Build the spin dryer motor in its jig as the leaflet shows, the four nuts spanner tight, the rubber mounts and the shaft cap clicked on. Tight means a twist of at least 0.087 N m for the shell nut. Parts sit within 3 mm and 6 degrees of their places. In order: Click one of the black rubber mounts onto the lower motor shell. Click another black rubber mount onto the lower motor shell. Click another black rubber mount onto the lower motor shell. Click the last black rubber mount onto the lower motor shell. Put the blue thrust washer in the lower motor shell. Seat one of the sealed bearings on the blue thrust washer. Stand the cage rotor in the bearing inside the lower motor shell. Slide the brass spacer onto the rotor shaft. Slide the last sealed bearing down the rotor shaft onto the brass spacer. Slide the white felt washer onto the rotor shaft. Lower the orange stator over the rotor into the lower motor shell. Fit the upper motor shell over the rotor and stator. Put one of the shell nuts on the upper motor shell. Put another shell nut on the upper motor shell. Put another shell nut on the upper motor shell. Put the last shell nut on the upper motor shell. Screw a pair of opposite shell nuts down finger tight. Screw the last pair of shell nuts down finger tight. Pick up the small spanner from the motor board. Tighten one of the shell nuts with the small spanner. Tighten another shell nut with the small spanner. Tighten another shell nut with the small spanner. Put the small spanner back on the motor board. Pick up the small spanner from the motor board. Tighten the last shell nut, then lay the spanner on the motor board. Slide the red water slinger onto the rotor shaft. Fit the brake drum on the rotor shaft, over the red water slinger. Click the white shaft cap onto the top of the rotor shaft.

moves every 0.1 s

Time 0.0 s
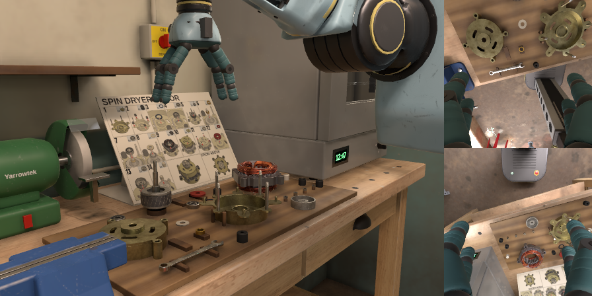C511 R572491458500600500415500447111t519434631i519566631m481566631r481434631e624471502 L484509424500600500585500553112t519566631i519434631m481434631r481566631e480459348

R502500500 L502499499
L501499500
L499500501502499501500
L496502503505498502500
L492505506509496502500e498512492
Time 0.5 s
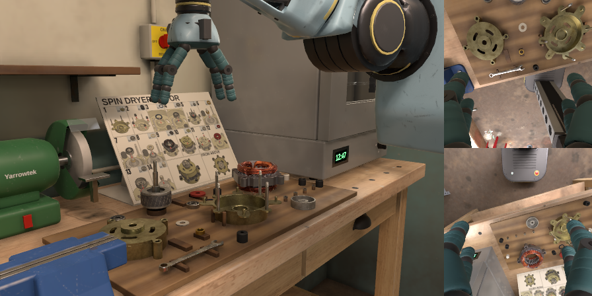C511 R573491459500600500415500447111t519434631i519566631m481566631r481434631e624471502 L483509425499600503584499554112t519566631i519434631m481434631r481566631e480460347

L489506510513495503500e498517489
L487507515516494504500
L487508522520494505500e494531490
R501499499 L489507530524495505500e492539492
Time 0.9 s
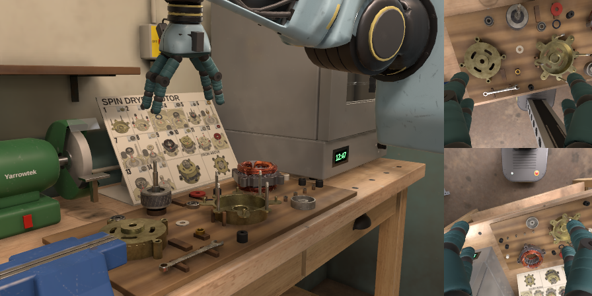C511 R572491458500600500415500447111t519434631i519566631m481566631r481434631e624471502 L478512431494597522580491559112t519566631i519434631m481434631r481566631e478468343

L494504539529497505500e492543495
L503498549533499504500e489550502
L514489560537503504500e488554511
L527478573542510507500e486555524
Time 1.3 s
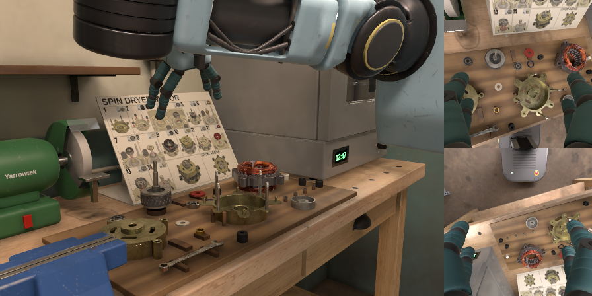C511 R572491458500600500415500447111t519434631i519566631m481566631r481434631e623471502 L478511449490581557581473552112t519566631i519434631m481434631r481566631e475484343

L534470581545518515500e488550535
L534467581544526528500e490541537
L529471573541531542500e494531531
L528480562539533556500e499527527
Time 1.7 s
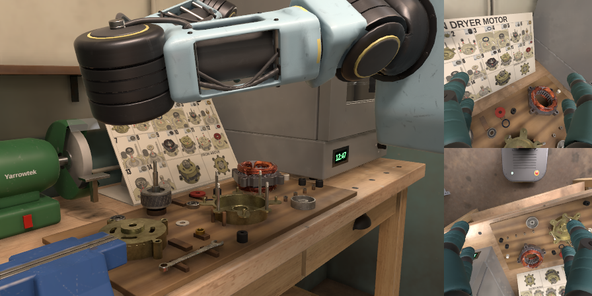C511 R572491459501600500415500447111t519434631i519566631m481566631r481434631e623471502 L488500477492541591598489513112t519566631i519434631m481434631r481566631e471500356

R502500499 L533491549536533567500e501527521
L542505536535533576500
L554519523535534585500
L565519509539536592500
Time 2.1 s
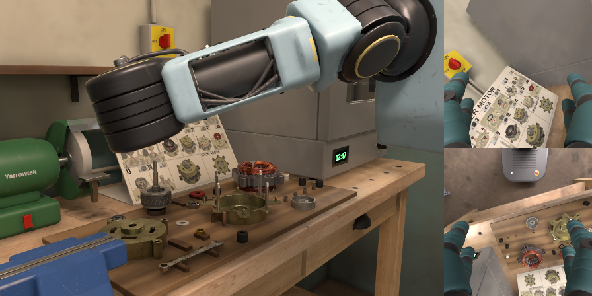C511 R572491458500600500415500447111t519434631i519566631m481566631r481434631e623471502 L502501490513502599568572489112t519566631i519434631m481434631r481566631e472509363

L567496493546537592500
L559461477552538584500e493482510
L548437461555538575500e490468509
L537434448555538569500e490460507
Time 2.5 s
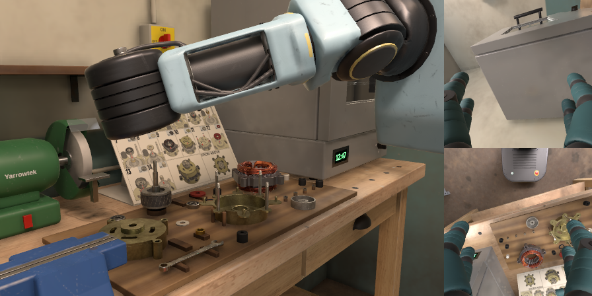C511 R572491459500600500415500447111t519434631i519566631m481566631r481434631e624471502 L523488482562484577480592535112t519566631i519434631m481434631r481566631e471506366

L534451439553539567500e492462507
L537483437549542567500e493464511
L539521442544545570500e495470522
L532550451538547572500e496472529
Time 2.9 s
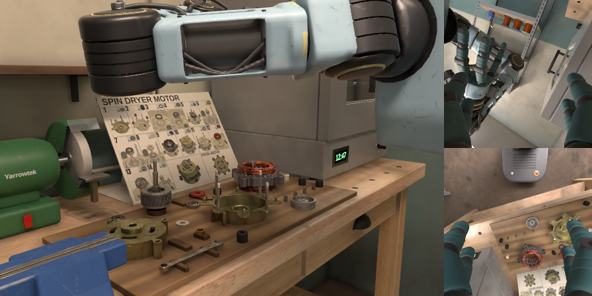C511 R572491458501600500415500447111t519434631i519566631m481566631r481434631e623471502 L536485460592518535461526588112t519566631i519434631m481434631r481566631e468494368

Re500499500 L514564461531547571500e498471532
L492564470524544569500e500468530
L472554478518540565500e502468527
L459540485513535560500e504467523
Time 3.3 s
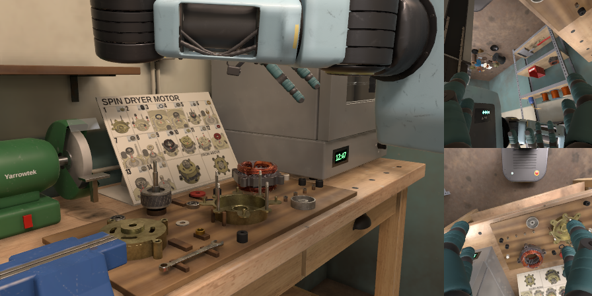C511 R572491459501600500415500447111t519434631i519566631m481566631r481434631e624471502 L533507450563577507509484598112t519566631i519434631m481434631r481566631e468484377

L454526490508530553500e505470520
L454514494505524546500e506472516
L458505496502519539500e506476513
L465499498501514532500e505481510
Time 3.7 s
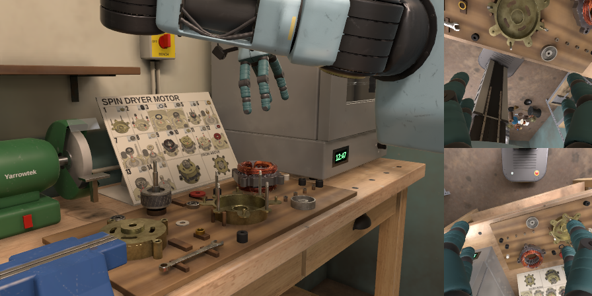C511 R572491458500600500415500447111t519434631i519566631m481566631r481434631e624470502 L516513448517599500542492590112t519566631i519434631m481434631r481566631e469475382

L475496498500509523500e504486507
L485496499500505515500
L493497499
hold
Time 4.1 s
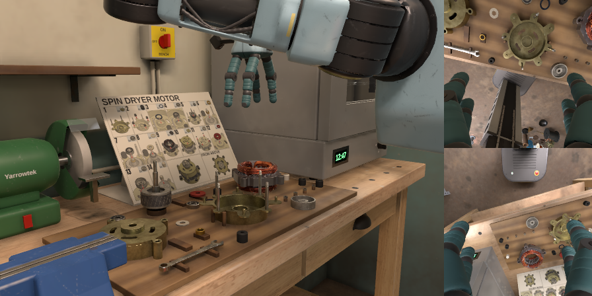C511 R572491458500600500415500447111t519434631i519566631m481566631r481434631e624471502 L510512448500600500549500587112t519566631i519434631m481434631r481566631e470471384

hold
hold
hold
hold
L502499499
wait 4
R499500499500501501500
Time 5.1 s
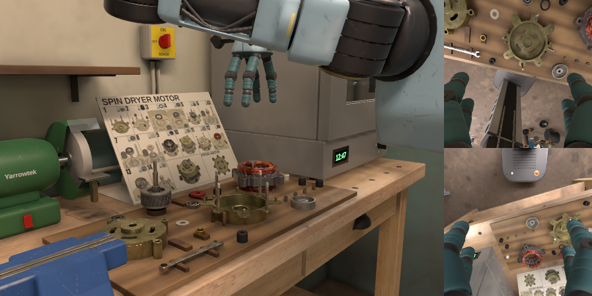C511 R572491458500600500415500447111t519434631i519566631m481566631r481434631e624471502 L510512447500600500549500587112t519566631i519434631m481434631r481566631e470471384

R495502498500505503500
R489504497499510506500e503498500
R481507497499515510500e505496500
R473509497498519514500e506494499
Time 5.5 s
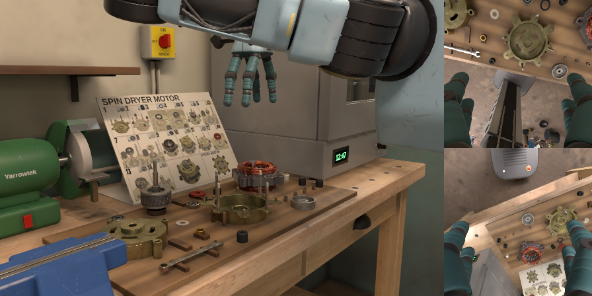C511 R567492458493600500409493458111t519434631i519566631m481566631r481434631e624470502 L510512447500600500549500587112t519566631i519434631m481434631r481566631e470471384

R466510498497524518500e509493499
R459510499495528522500e511492499
R453508502493530526500e513491499
R449505504491531530500e515490499
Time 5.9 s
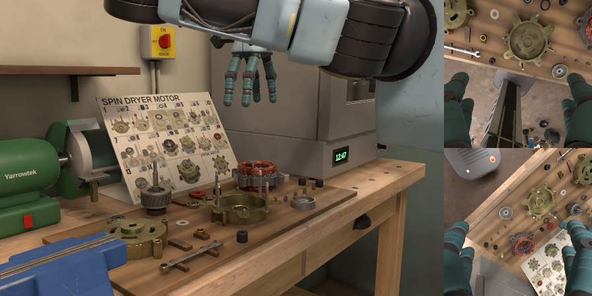C511 R552496458469595500406469490111t519434631i519566631m481566631r481434631e627467502 L510512447500600500549500587112t519566631i519434631m481434631r481566631e470471384

R447501506488530533500e517489498
R447496506485528536500e519488497
R449490505481524538500e521489497
R455485501477518539500e523489497 L502499499
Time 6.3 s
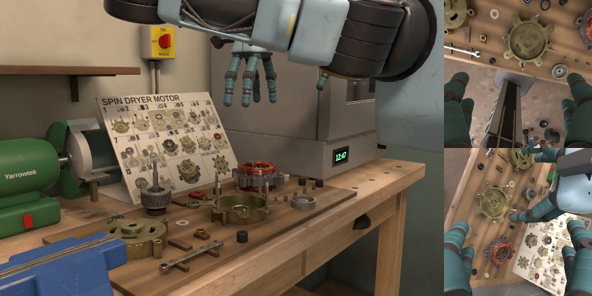C511 R532495460434575501428436528111t519434631i519566631m481566631r481434631e632462501 L510512447500600500549500587112t519566631i519434631m481434631r481566631e470471384

R465481495472511538500e525489496
R477479486468502535500e527490495
R491480477465494529500e527491495
R507484468463485523500e527492494
